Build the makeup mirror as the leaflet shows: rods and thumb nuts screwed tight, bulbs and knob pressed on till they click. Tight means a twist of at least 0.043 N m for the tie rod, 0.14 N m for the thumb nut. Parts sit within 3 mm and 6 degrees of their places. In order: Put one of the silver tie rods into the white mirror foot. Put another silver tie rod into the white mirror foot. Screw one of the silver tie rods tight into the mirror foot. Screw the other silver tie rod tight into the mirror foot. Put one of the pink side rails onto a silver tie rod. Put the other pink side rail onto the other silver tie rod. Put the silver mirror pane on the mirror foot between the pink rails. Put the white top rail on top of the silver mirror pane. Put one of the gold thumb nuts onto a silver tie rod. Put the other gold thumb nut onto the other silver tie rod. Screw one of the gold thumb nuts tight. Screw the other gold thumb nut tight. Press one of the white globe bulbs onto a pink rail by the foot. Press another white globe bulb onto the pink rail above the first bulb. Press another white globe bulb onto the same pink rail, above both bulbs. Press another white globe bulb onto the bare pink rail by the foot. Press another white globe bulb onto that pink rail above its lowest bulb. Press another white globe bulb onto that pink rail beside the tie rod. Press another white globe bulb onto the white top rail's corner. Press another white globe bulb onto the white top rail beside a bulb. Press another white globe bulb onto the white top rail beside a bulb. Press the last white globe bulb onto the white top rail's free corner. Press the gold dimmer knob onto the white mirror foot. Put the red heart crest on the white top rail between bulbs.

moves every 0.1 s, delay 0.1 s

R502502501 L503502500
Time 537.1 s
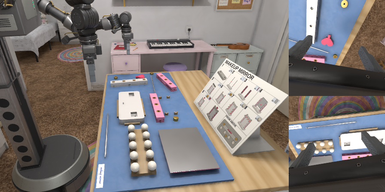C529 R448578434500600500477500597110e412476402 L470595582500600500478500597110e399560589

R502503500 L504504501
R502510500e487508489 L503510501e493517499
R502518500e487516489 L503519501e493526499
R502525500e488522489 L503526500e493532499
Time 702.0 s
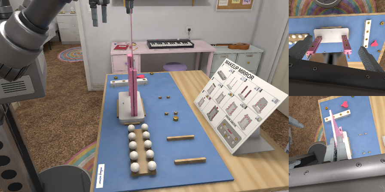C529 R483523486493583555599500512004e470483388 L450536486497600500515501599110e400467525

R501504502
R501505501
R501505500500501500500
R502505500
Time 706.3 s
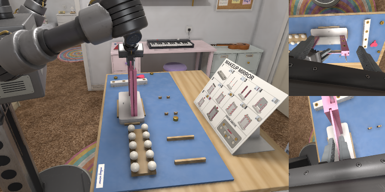C529 R483583484493581558599500511019e490516383 L451544492497600500515501599094e403471532

R503480501 L515553537500496493500e505522540
R501475500 L515553536500495490500e503524540
R500477500 L515554537500494488500e502526539
R500487501 L516552537500493487500e500526537
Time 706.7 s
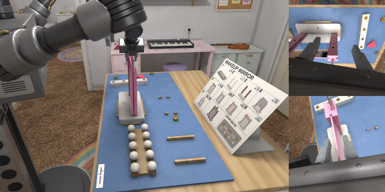C529 R484576484493581558599500511030e488512382 L457566507505600500510499599075e409482548

L517552538500493487500e499527535
L517552537500493487500
L517552536501493487500
R502501500 L516552536501493487500
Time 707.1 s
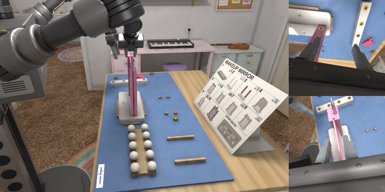C529 R483572484493581558599500511030e487509382 L463587522523597502500498600075e410496563

L516551536500494487500
L516551537500494487500e493550535
L516551537501493487500e491550532
L515550536501493487500e486554531
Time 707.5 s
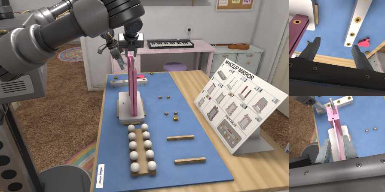C529 R483572484493581558599500511030e487509382 L469608537539592505491498600075e411515576

L515548534501493487500e482556529
L513539528500495490500e482543522
L510529521500496492500e486527514
L506515511
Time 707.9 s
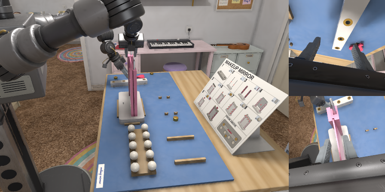C529 R483572484493581558599500511030e487509382 L474627550553584510481500598075e406538587

hold
L503501500
hold
hold
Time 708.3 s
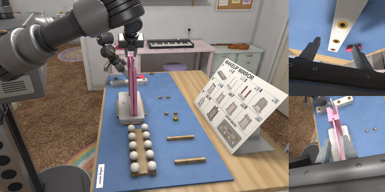C529 R483572484493581558599500511030e487509382 L475630553556582511480501598075e404541588

L501510501500500500481
L500517501
L500520501
L500516500500501499500
